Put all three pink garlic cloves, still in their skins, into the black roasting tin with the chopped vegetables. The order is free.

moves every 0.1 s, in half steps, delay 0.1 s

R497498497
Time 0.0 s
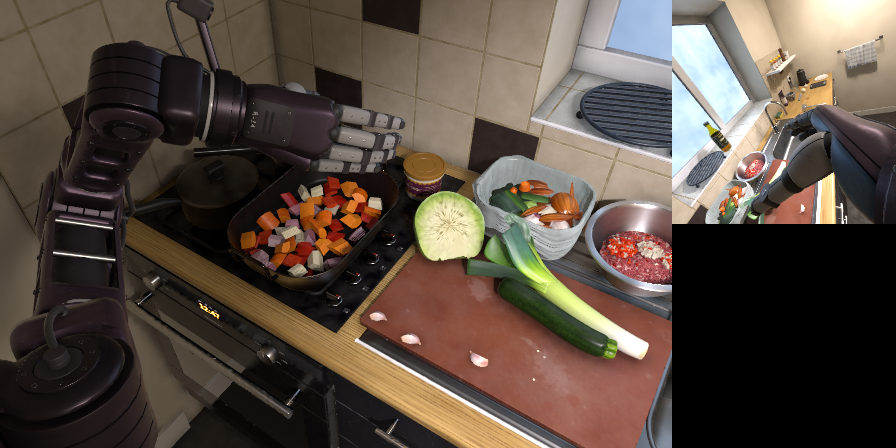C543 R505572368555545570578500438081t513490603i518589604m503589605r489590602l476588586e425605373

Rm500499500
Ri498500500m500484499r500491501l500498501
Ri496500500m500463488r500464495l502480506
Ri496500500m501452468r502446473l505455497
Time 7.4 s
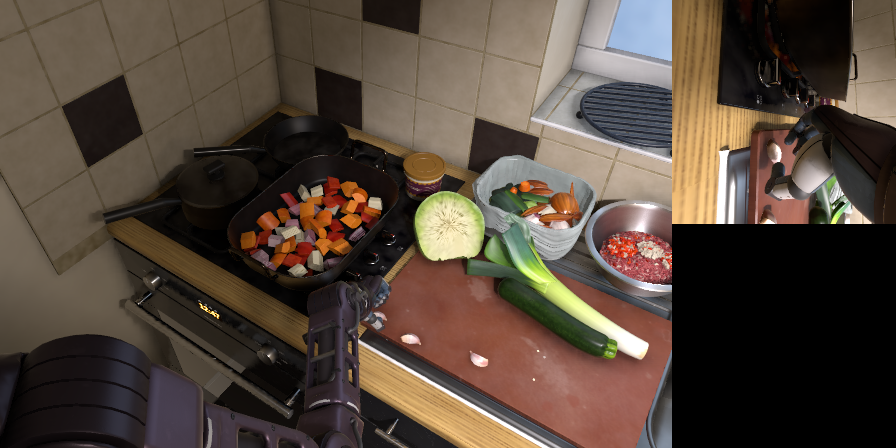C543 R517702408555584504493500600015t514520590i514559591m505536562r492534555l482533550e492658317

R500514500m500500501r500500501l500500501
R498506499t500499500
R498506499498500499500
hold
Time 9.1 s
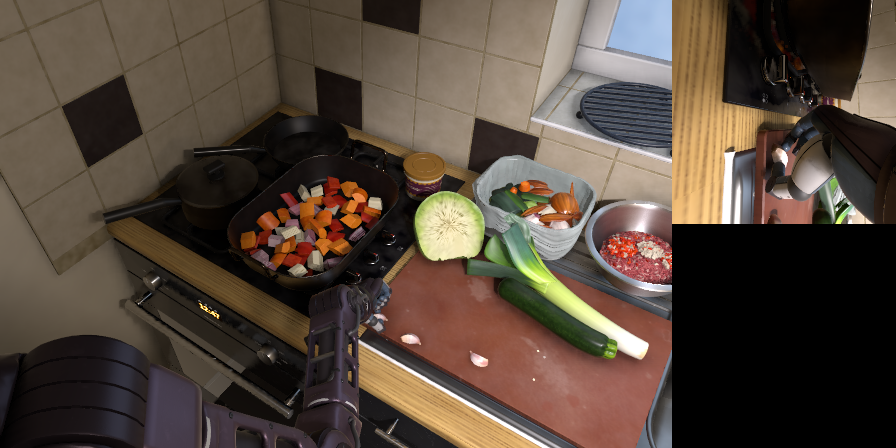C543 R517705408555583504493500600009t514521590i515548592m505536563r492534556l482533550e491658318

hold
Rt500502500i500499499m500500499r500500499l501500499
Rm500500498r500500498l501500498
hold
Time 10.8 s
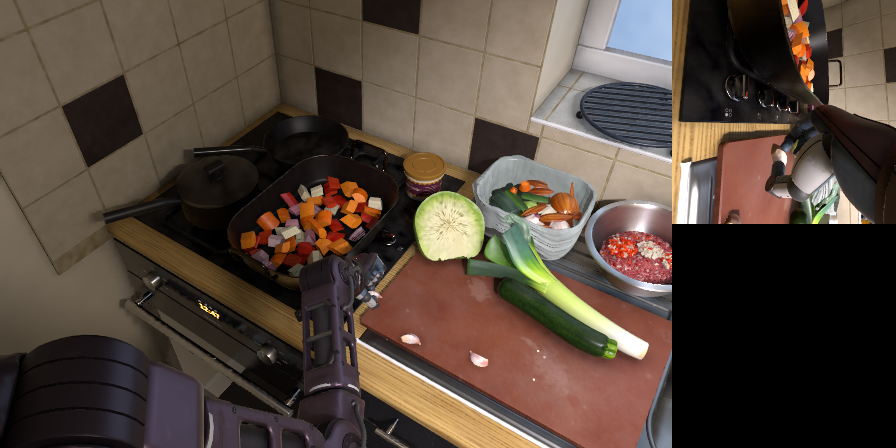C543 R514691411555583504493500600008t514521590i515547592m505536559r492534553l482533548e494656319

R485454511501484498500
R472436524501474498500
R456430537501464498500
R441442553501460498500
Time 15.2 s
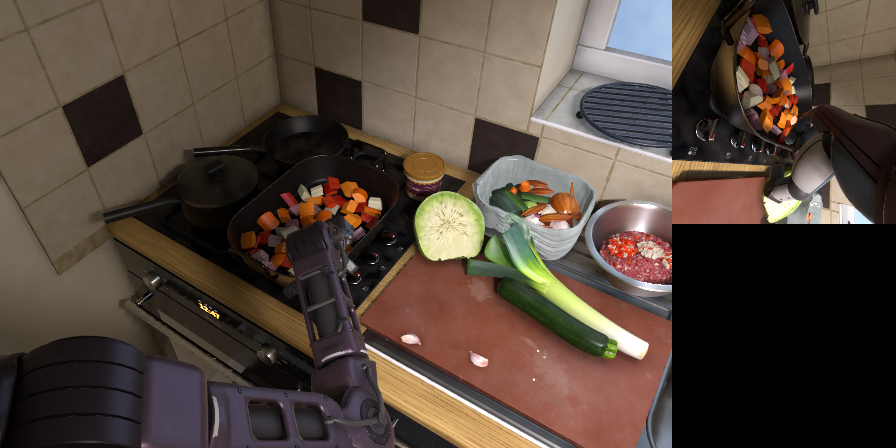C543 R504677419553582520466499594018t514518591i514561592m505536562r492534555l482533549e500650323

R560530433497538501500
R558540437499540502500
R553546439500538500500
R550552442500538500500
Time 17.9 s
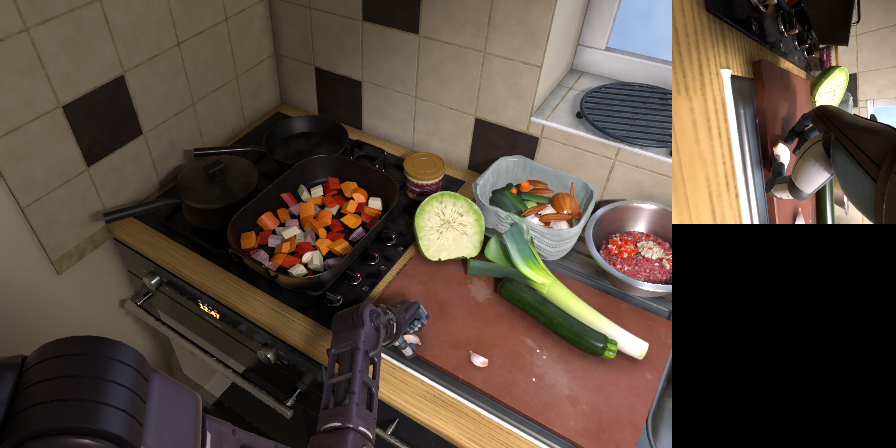C543 R531705395554584492516499599014t514521590i514558591m505536563r492534556l482533550e494658310

hold
R498504499t501504501i500496501
R498502499
Rt501504500
R500502500t501503500i501495500
R499502497498500499500i501495500
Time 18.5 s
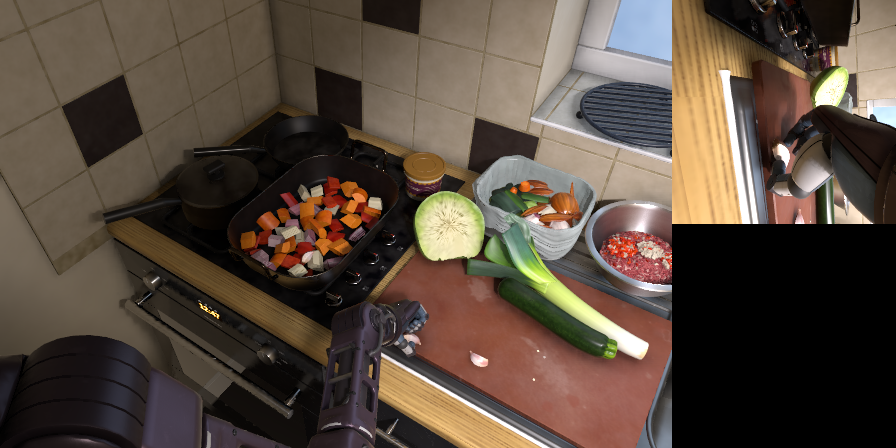C543 R531705395554584492516499599010t514524591i514555592m505536563r492534556l482533550e494658310

R499502497t500498500
Rt500496500
Rt500499499i500499499m500500499r500500499l500500499
Rt500501500m500500498r500500498
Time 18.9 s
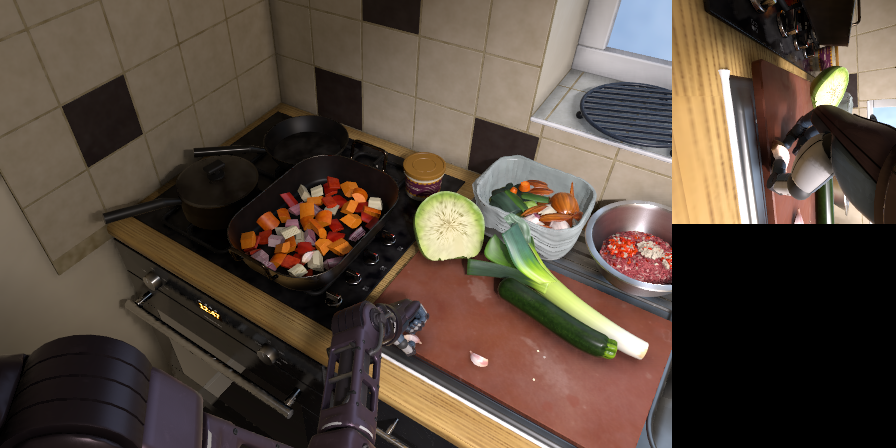C543 R531705395554584492515500599008t514523590i515552591m505536563r492534556l482533550e494658310

Rl500500498
Rm500500498r500500498
hold
Ri500499500
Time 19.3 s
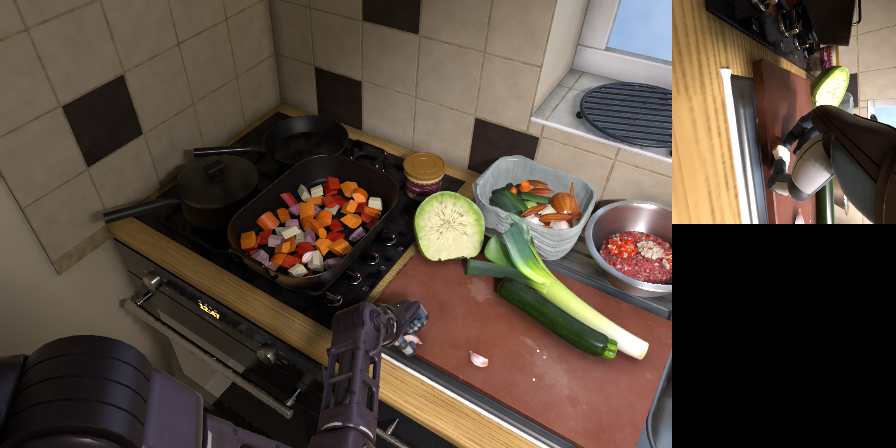C543 R531705395554584492516500599007t514524590i515552591m505536561r492534554l482533548e494658310

Rm500500499
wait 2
R498488499
R497474501
R489450511t501501499
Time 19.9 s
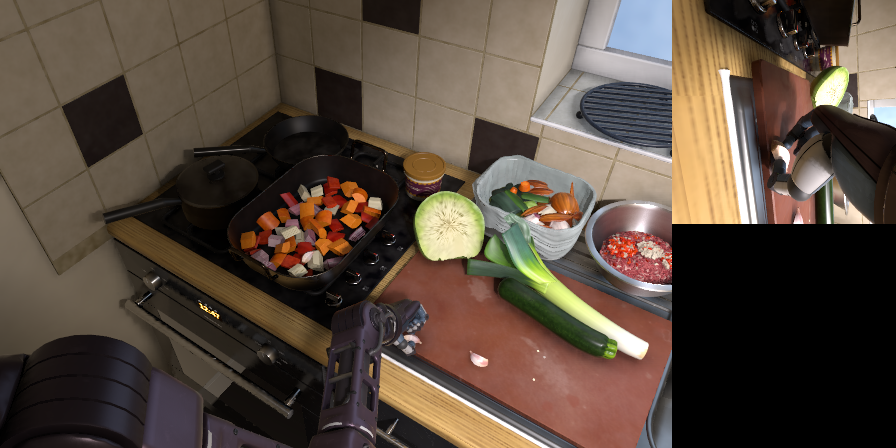C543 R531704395554584492516500599007t514524590i515552591m505536559r492534553l482533548e494658310

R478438517i500499500
R471442525
R471458525t500501500
R480478518
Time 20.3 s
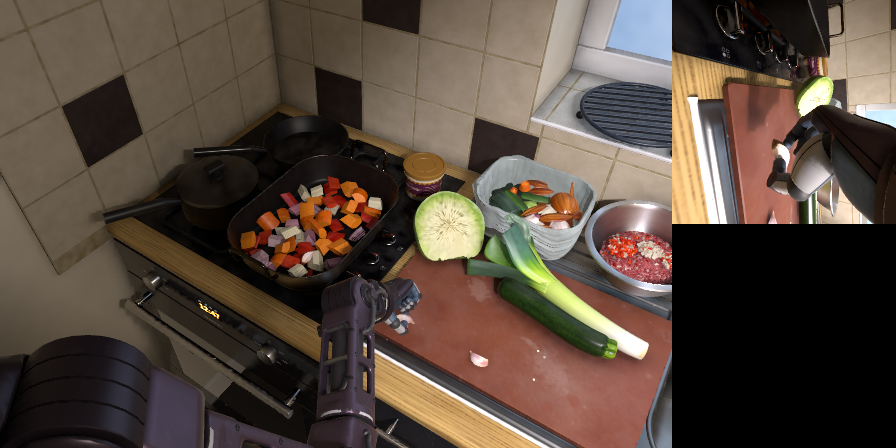C543 R527693399554584492515500599007t515525590i515552591m505536559r492534553l482533548e495657312

Ri500498499
hold
hold
hold
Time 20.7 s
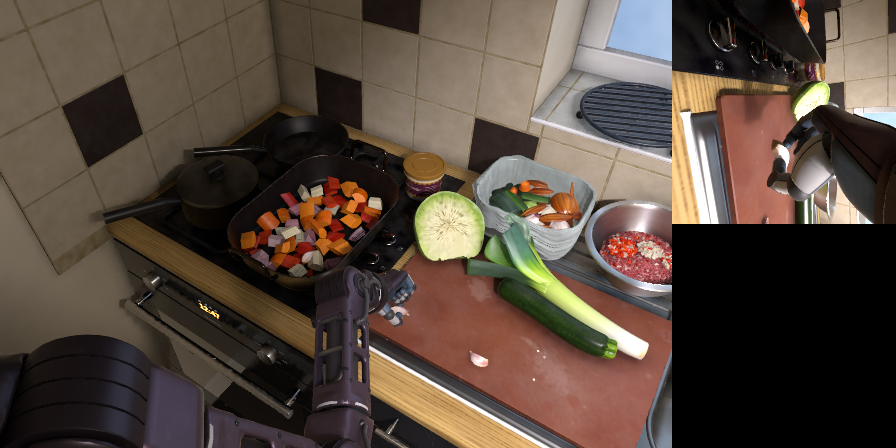C543 R526691400554584491516500599007t515525590i515551591m505536559r492534553l482533548e495657314

hold
hold
R499500497
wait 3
R487480506500490500500
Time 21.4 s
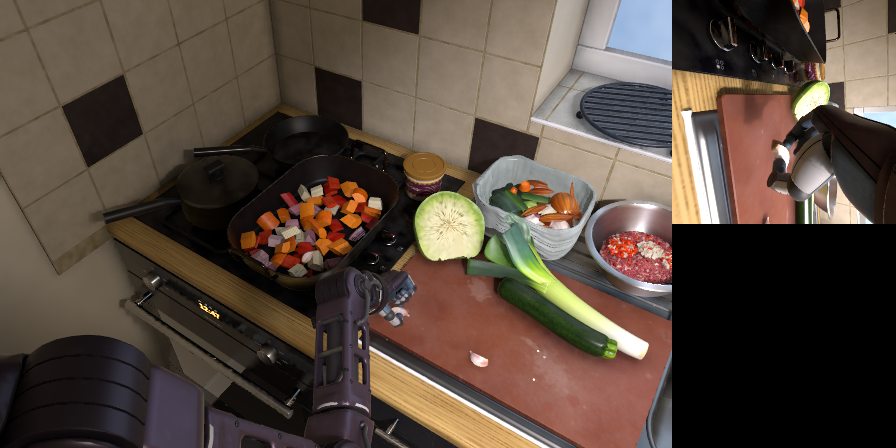C543 R526692400554584492516500599007t515525590i515551591m505536559r492534553l482533548e495657314

R476462512500480500500
R464450521500470500500
R455450528499464502500
R446454535499458502500
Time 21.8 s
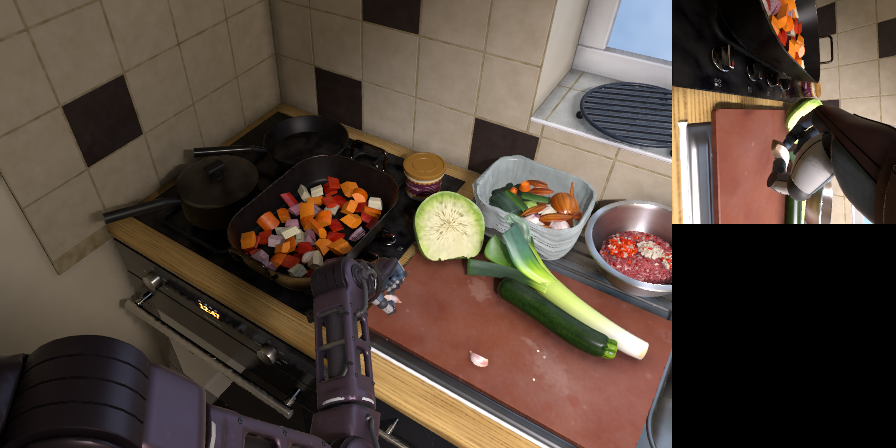C543 R521685403555584500501500600007t515525590i515551591m505536559r492534553l482533548e498655314

R440464539500458500500
R438476540500458500500
R435482542500458500500
R435490542499458502500
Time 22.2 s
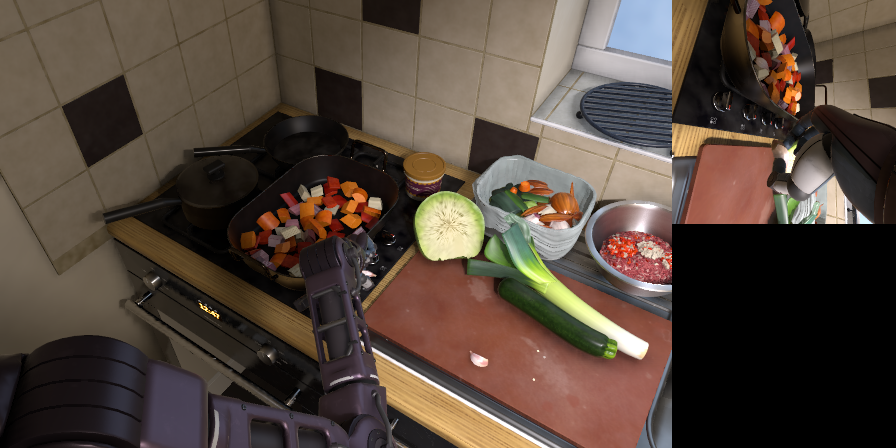C543 R509678411553584515472501596007t515525590i515551591m505536559r492534553l482533548e502651317

R434494544501458503500
R434498544501458503500
R434498544500458500500
R434500544500458500500
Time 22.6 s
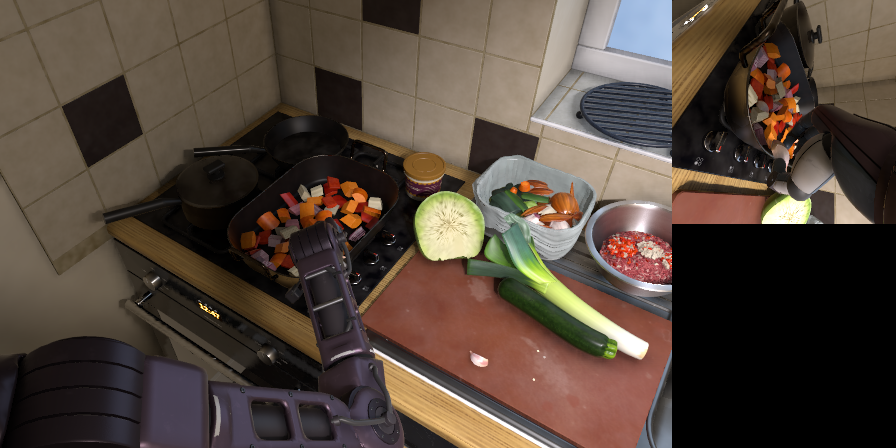C543 R496677421546584529446500584007t515525590i515551591m505536559r492534553l482533548e503648324

R434504544499458502500
R437508542501458503500
R439514543501458503500
R439524541501460503500
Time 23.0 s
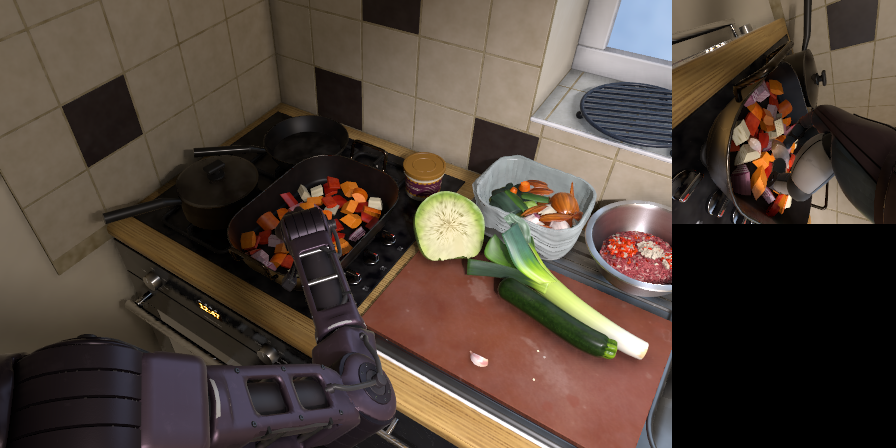C543 R484678430536584541424500566007t515525590i515551591m505536559r492534553l482533548e501645333

R440534539500462500500
R447546533500472500500
R458550525500484500500
R472544517
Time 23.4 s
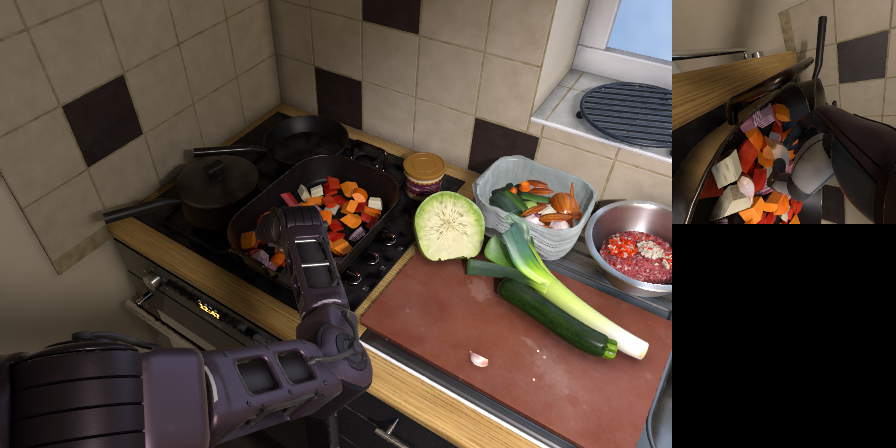C543 R473686438526584547412500547007t515525590i515551591m505536559r492534553l482533548e495644342

R482534508
R490518503
hold
hold
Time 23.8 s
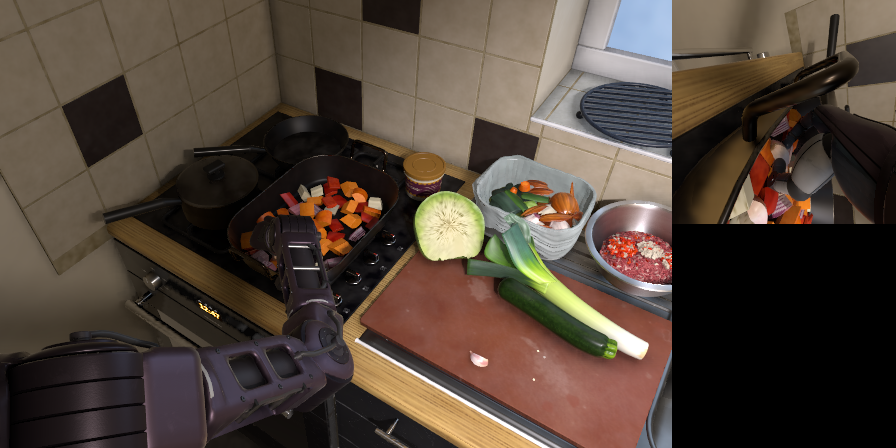C543 R470692440525584548411500546007t515525590i515551591m505536559r492534553l482533548e490646345

hold
hold
hold
R499498497
hold
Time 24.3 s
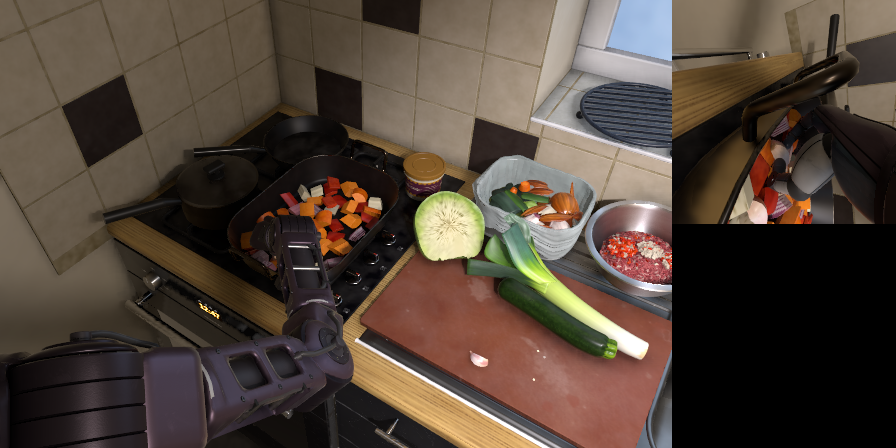C543 R470692440525584548411500546007t515525590i515551591m505536559r492534553l482533548e490646345

hold
R499496497i500499500
Ri500499500
R499496497t500498500i500502500
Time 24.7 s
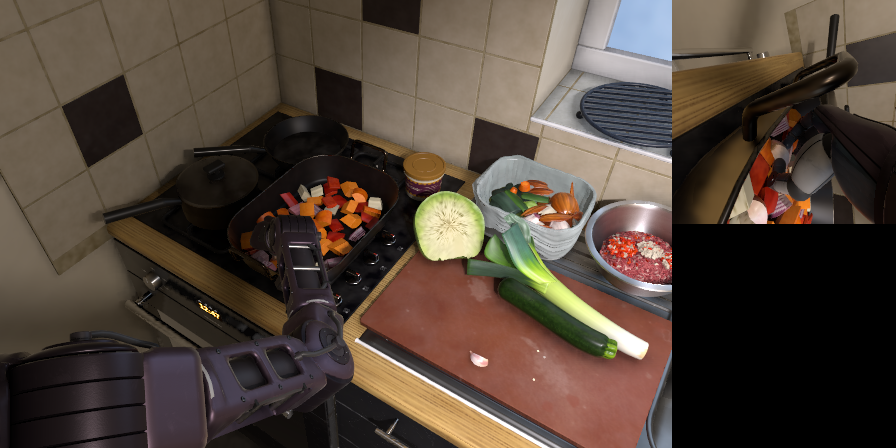C543 R470692440525584548411500546007t515525590i515551591m505536559r492534553l482533548e490646345

Rt499495500i499504500
Rt499491500i499510499m500500501r500500501l500500501
Rt499494500i499508500m500500502
Rt500497500r500500502
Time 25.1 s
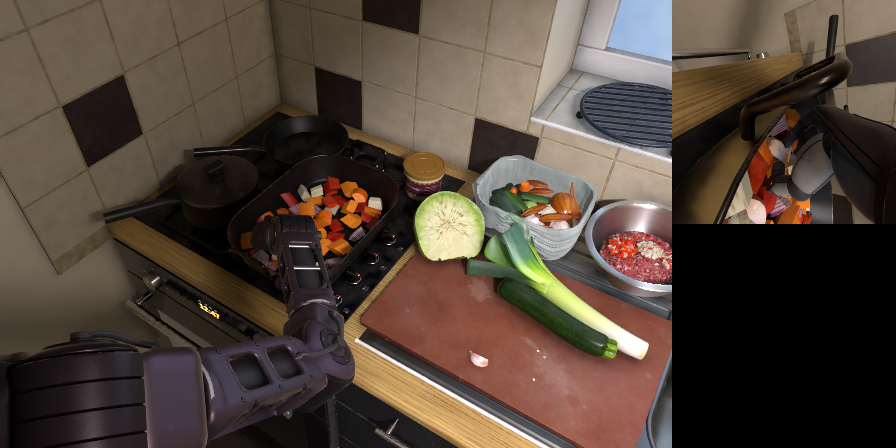C543 R470691440525584548411500546013t514520590i514556591m505536559r492534553l482533548e490646345

Rm500500502l500500501
hold
hold
R505478491l501500501
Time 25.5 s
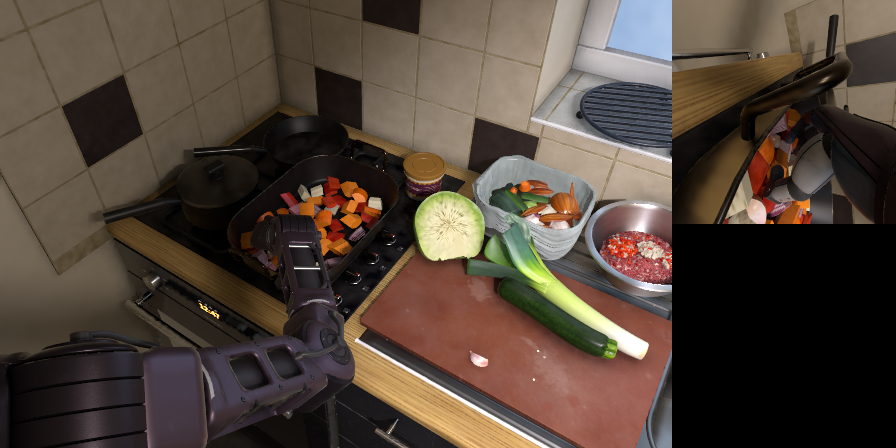C543 R470692440525584548411500546019t514517590i514561591m505536562r492534555l482533549e490646345

R516456485
R539440470500510500500
R556438459500522500500
R565450452500532500500
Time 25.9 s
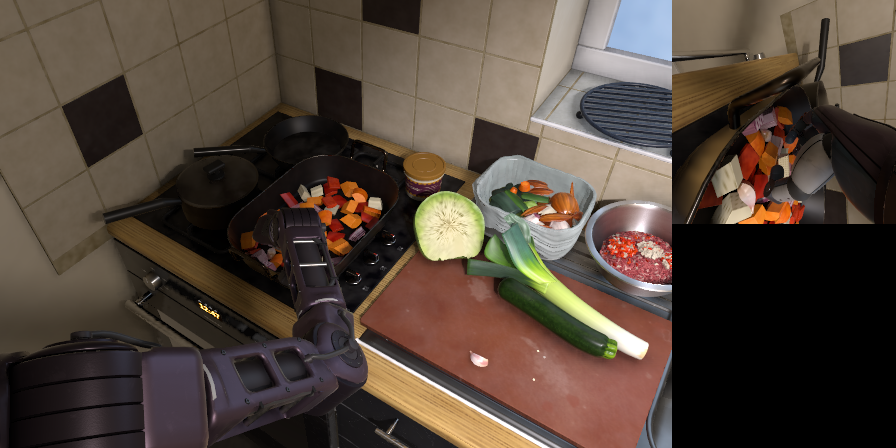C543 R474685437526584547412500548019t514517590i514561591m505536562r492534555l482533550e495644342

R567466453502538501500e538500444
R567482453503540499500e528508444
R567490453501540498500e521508446
R568496451499542497500
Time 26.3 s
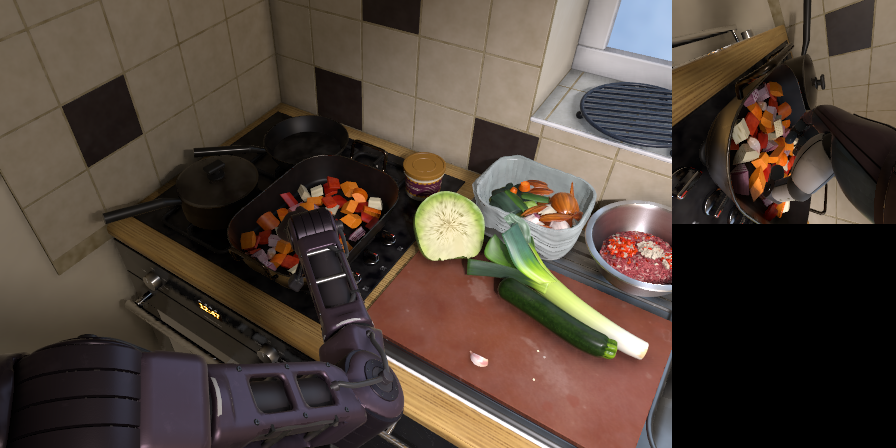C543 R487677428536584541426499567019t514517590i514561591m505536562r492534555l482533550e504643331

R570500452500542500500
R569506453500542500500
R569508453501542498500
R567512453499542497500
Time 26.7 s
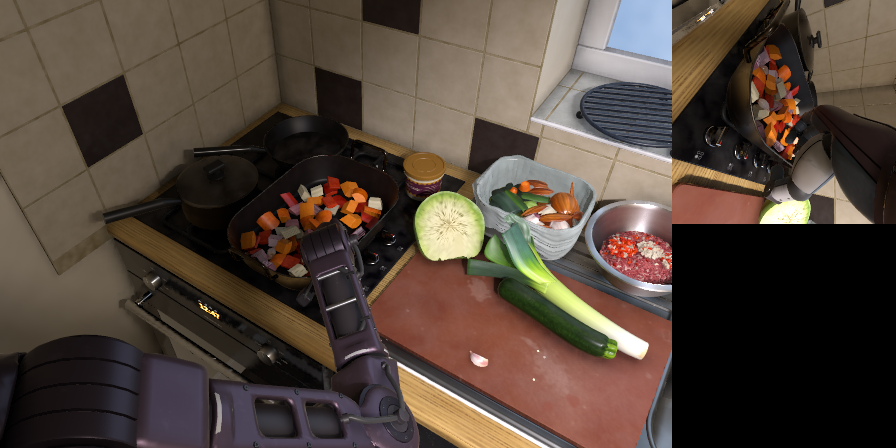C543 R502677418546584529448499585019t514517590i514561591m505536562r492534555l482533550e507645321

R567514453499542497500
R566516455499542497500
R566520455501542498500
R566524455501542498500
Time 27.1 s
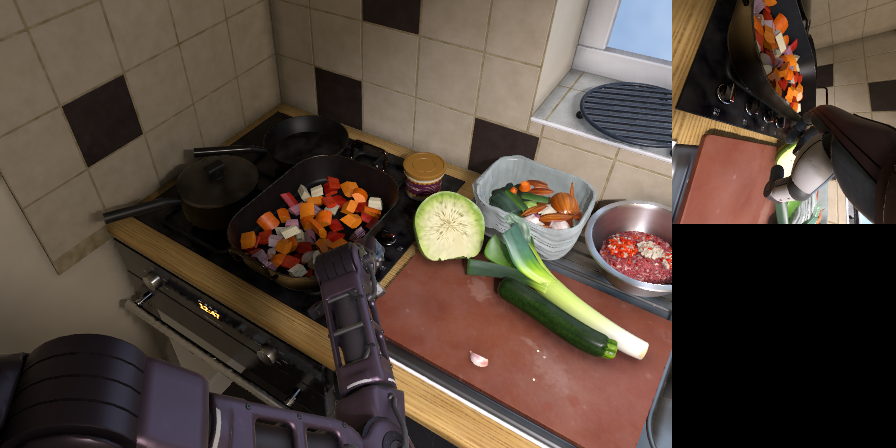C543 R516680408553584515474500597019t514517590i514561591m505536562r492534555l482533550e506648314

R566526456499542497500
R565528458499542497500
R566530456498542499500
R564530456498540499500
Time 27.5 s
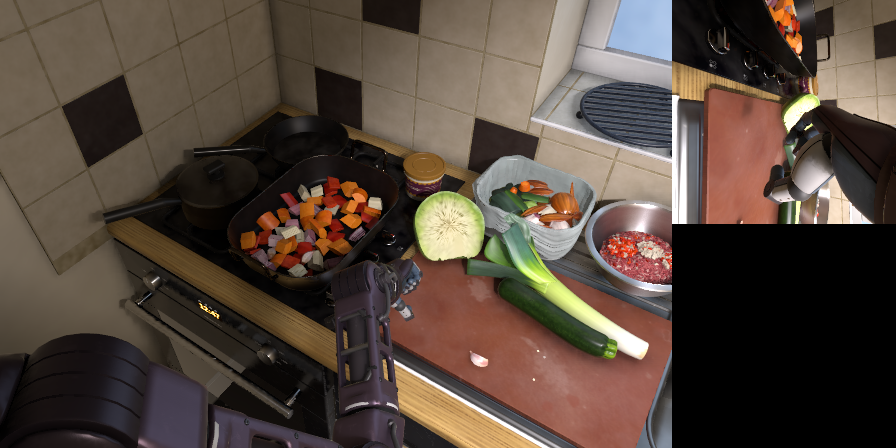C543 R528684400555583501499499600019t514517590i514561591m505536562r492534555l482533550e503651309

R566530456499540497500
R566530456499542497500
R566528456501540498500
R559526463501530498500
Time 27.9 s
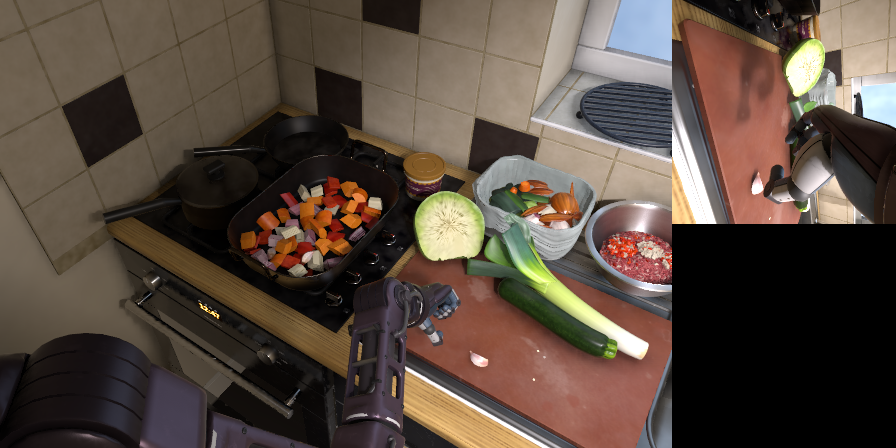C543 R543691389553583483530500595019t514517590i514561591m505536562r492534555l482533550e500654309

R546520468498518499500
R527512480498510499500
hold
hold
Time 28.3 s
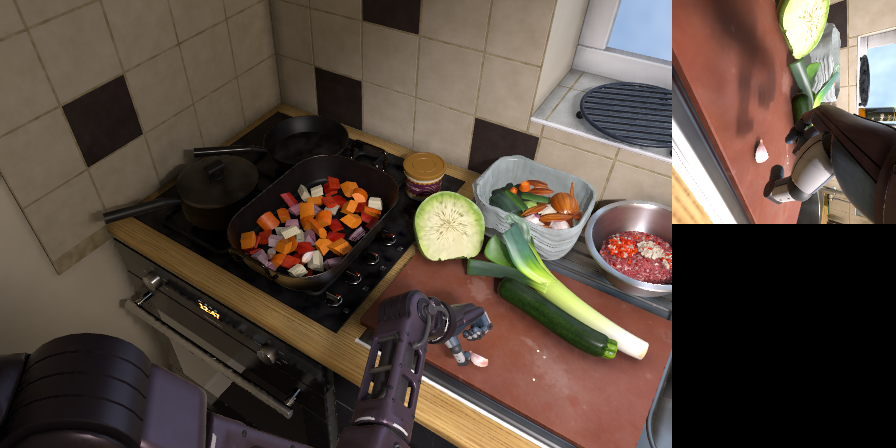C543 R553695383550583475544500590019t514517590i514561591m505536562r492534555l482533550e500654309

R497498501
hold
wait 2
R497498501
hold
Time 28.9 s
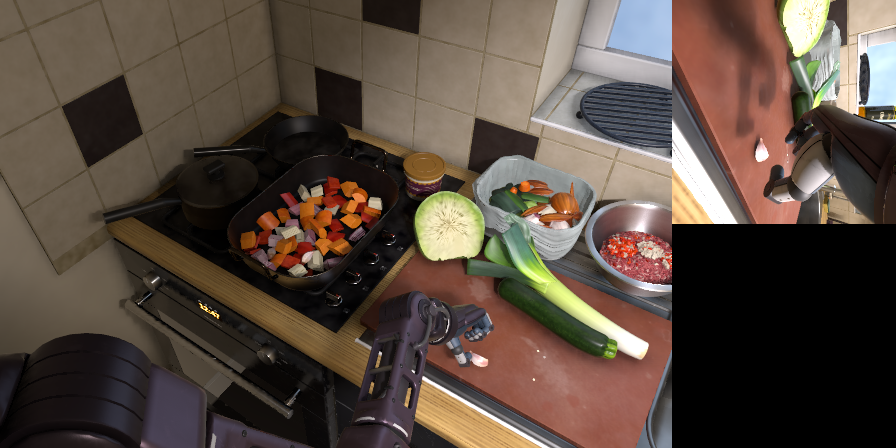C543 R553695383550583475545500589019t514517590i514561591m505536562r492534555l482533550e500654309

hold
R497500501
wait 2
R508514501t500502500i500498500
R516528502t500507498i501493498m500500499r500500498l500500498
R521538501t500504499i500497499m500501500r500500499l500500499
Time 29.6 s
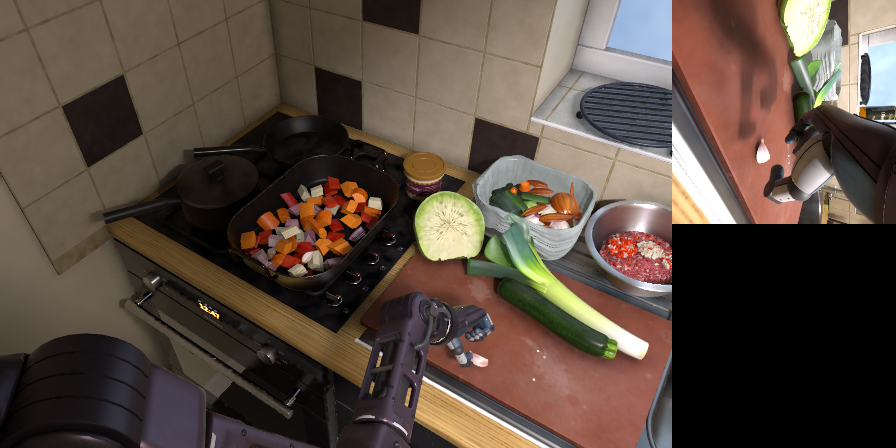C543 R554696383550583475545500589018t514517590i514561591m505536562r492534555l482533550e500654310

R516540502t500509498i501492498m500500498r500500498l500500498
R508534501t500498501i499503501m500500501r500500501l500500501
R502526501
R498514499i499505502
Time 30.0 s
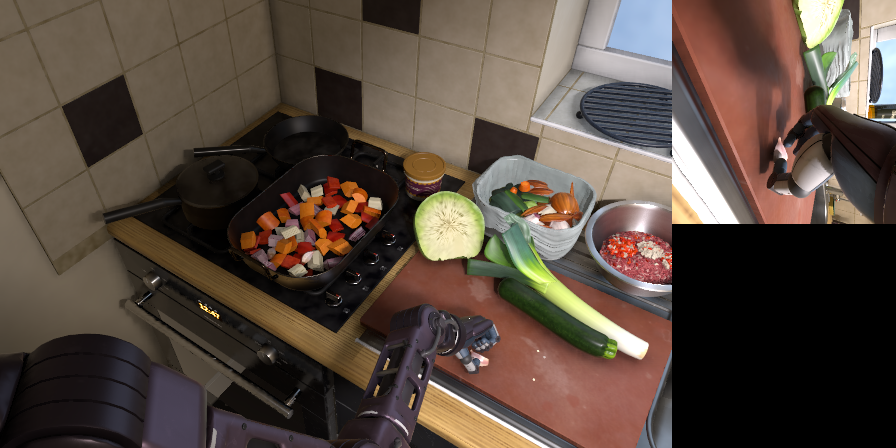C543 R558704384550583474545500589010t514524589i515556590m505536561r492533554l482533549e499654313

hold
Rt500498501
R498504499i500502501
hold
Rt501504501i500496501
R498502499
R498500499
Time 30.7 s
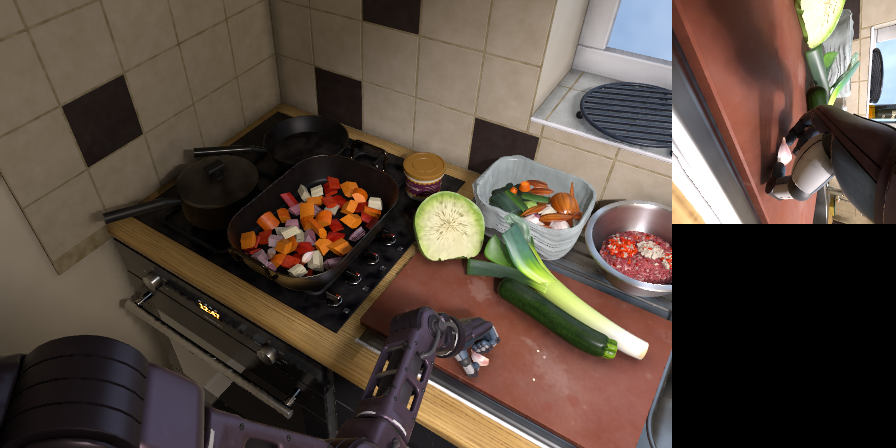C543 R558705384550583475545500589014t514521590i514558591m505536562r492534555l482533550e499654314

Rt501503500i501495500
Ri501495500
Rt500498500
Rt500497500
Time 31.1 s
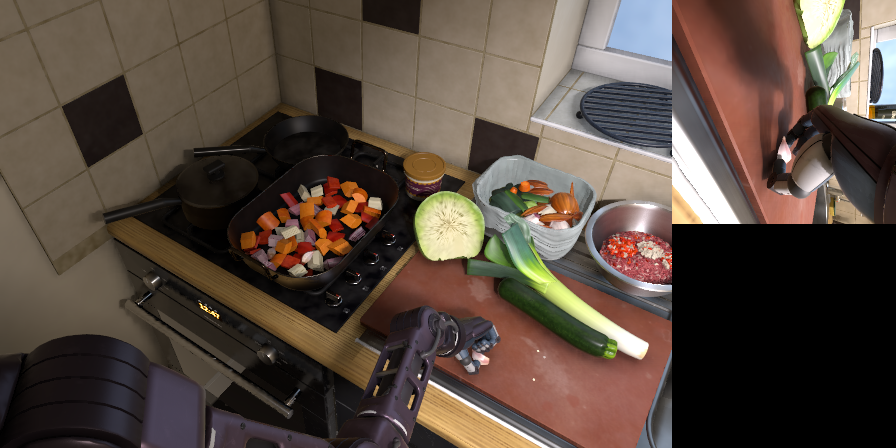C543 R558705384550583475545500589007t514525591i515553591m505536562r492534555l482533550e499654314

Rt500500499i500500499m500500499
Ri500499500m500500498r500500499l500500499
Rr500501498l500500498
Rm500500498
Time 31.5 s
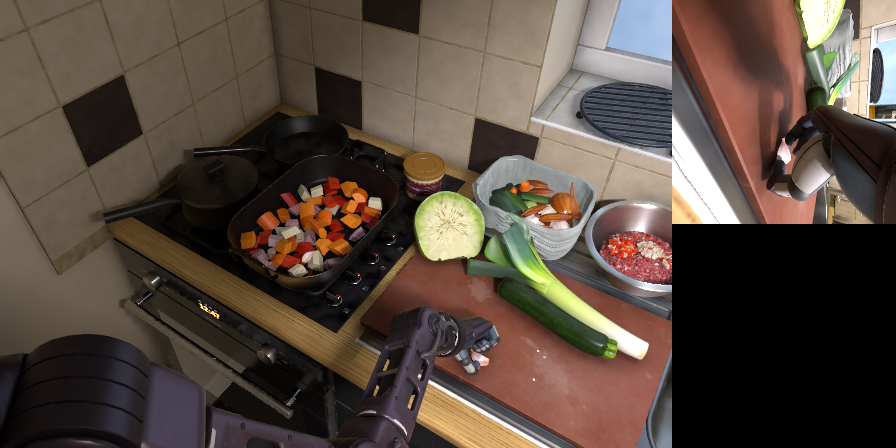C543 R558705384550583475545500589008t514523590i515552591m505537562r492534555l482533550e499654314

hold
Rr500500499
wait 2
R499490497
R496474499
R488450508t500501500
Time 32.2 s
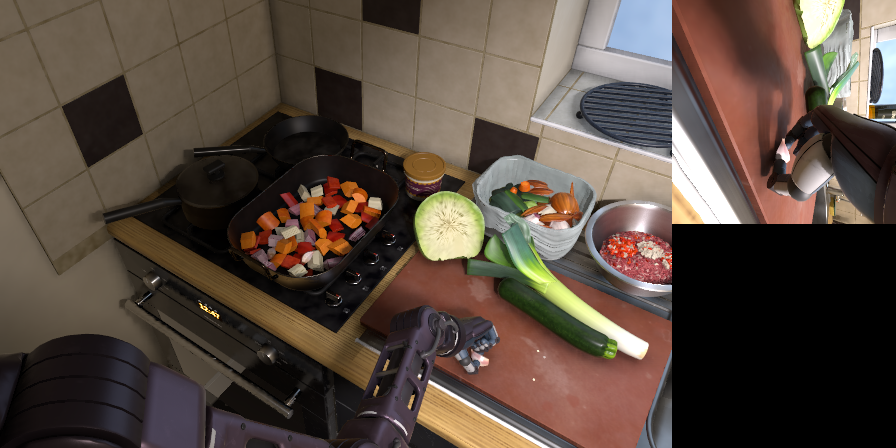C543 R558704384550583475545500589007t514524590i515551592m505537560r492534553l482533548e499654313

R477436517
R470440523
R470458523t500501500i500498499
R479478516
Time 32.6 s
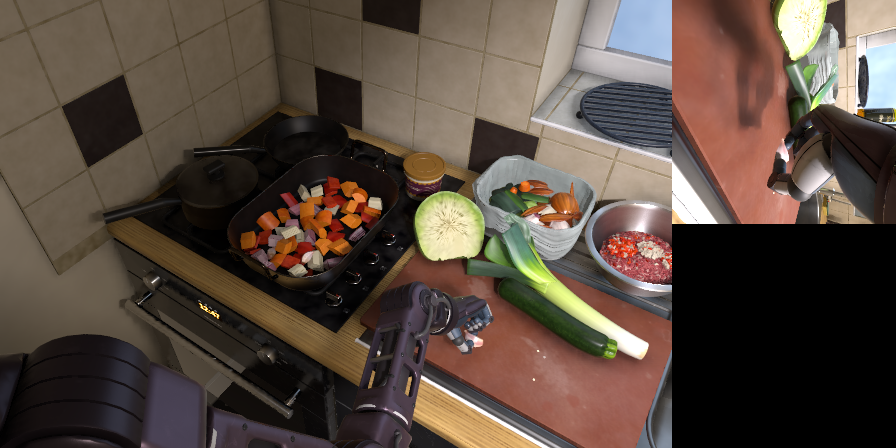C543 R554693387550583475545500589007t514525590i515551592m505537560r492534553l482533548e500653313

hold
hold
hold
hold
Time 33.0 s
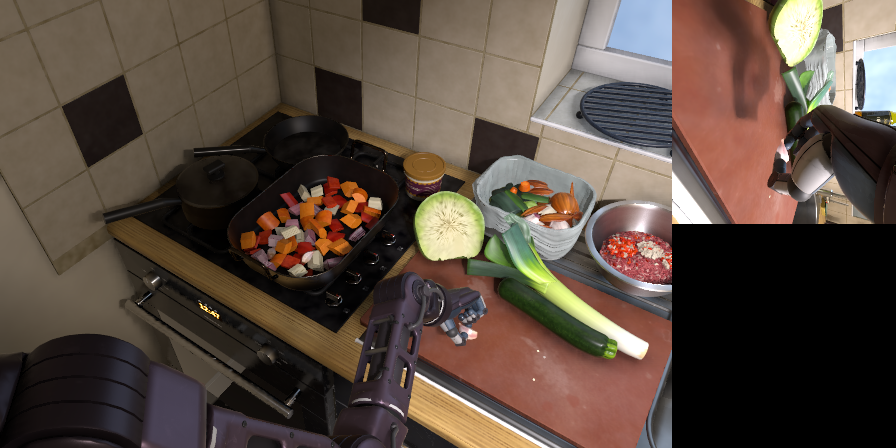C543 R552691388550583475545500589007t514525591i515551592m505537560r492534553l482533548e500653314

R484492513500496500500t500502499
R469484531500488500500
R450474554501478498500
R437468570501472498500
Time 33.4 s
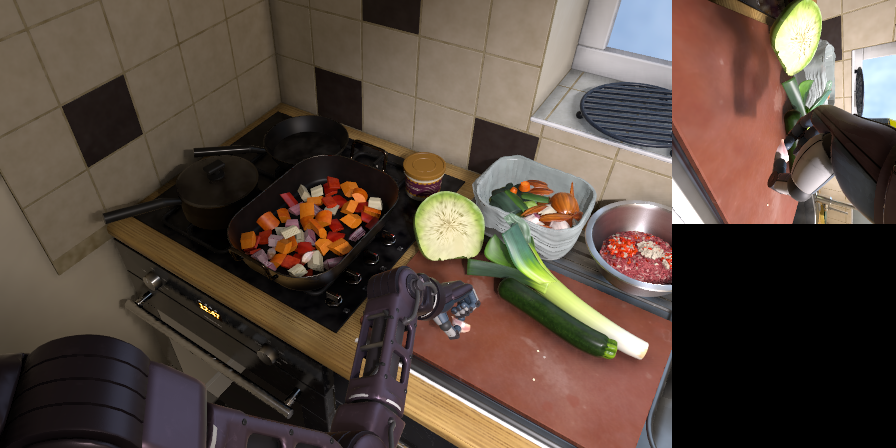C543 R548690392551583477541500591006t514525590i515551592m505537560r492534553l482533548e500653315

R427464579501466498500
R425464580500464500500
R425466580500464500500
R425468580500464500500
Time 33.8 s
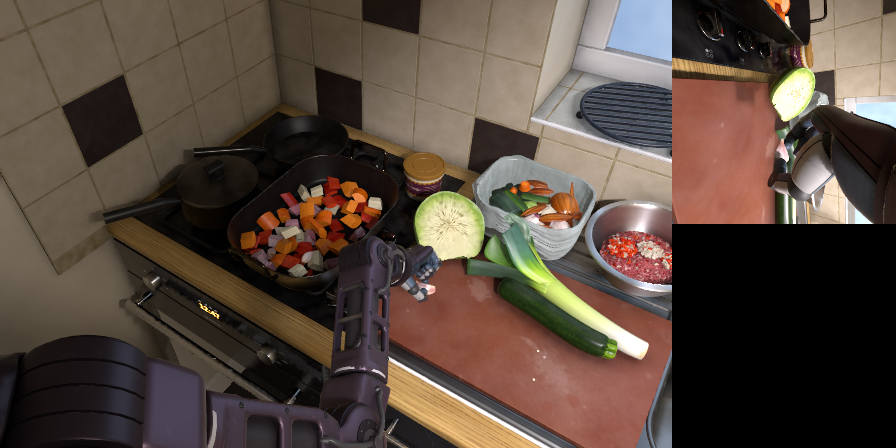C543 R536684406556582488522500598006t514525590i515551592m505537560r492534553l482533548e498652322

R423474580500466500500
R422478582501466498500
R422486582501464498500
R423490584500464500500
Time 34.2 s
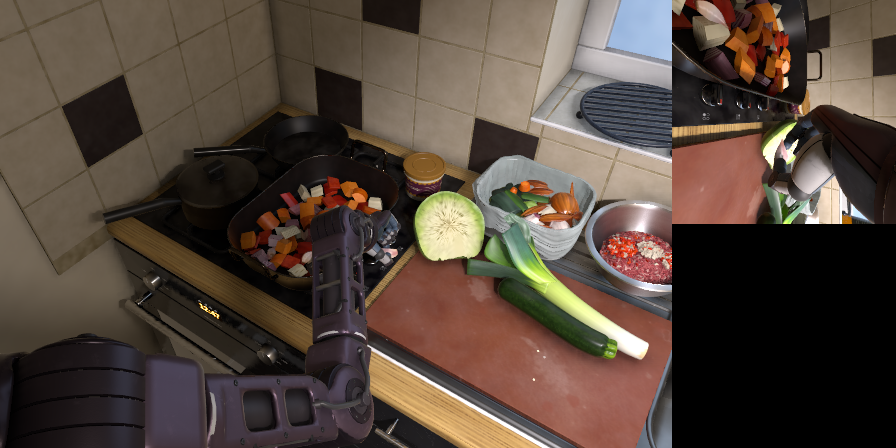C543 R521678423558582501498500600006t514525590i515551592m505537560r492534553l482533548e495649333

R423494584502464501500
R423502584502464501500
R425518579503468499500
R430532572501472498500
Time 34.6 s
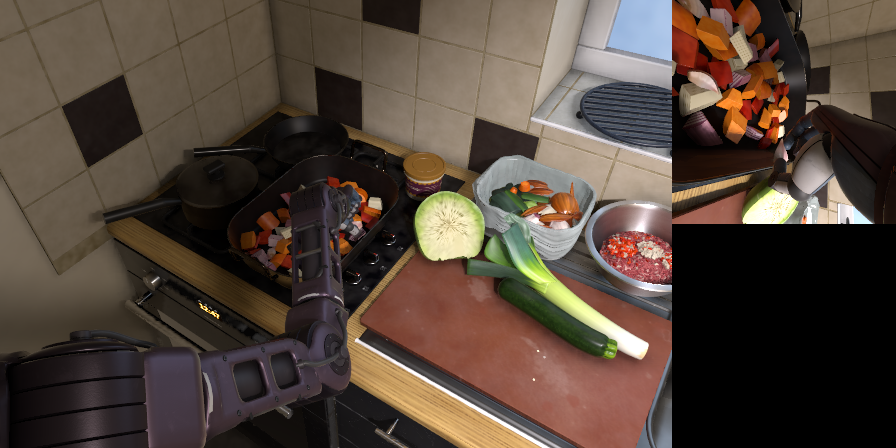C543 R507677441556581515474500596006t514525590i515551591m505537560r492534553l482533548e489645345

R448544553500482500500t501500500i500499500
R468548533t500504501i500496501m500500503r500500503l500500502
R485544511502498501500
R493534502t500504501i500496501
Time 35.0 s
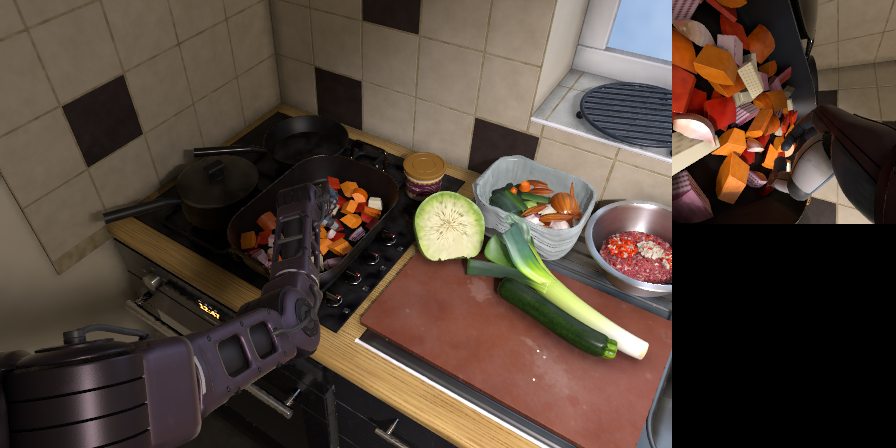C543 R496686453554581522461501592002t514528590i515548592m506536561r492534554l482533549e480641356

R498520495t500504500i500495500
Rt500504500
R499500497t500504500i500497499
Rt500504500
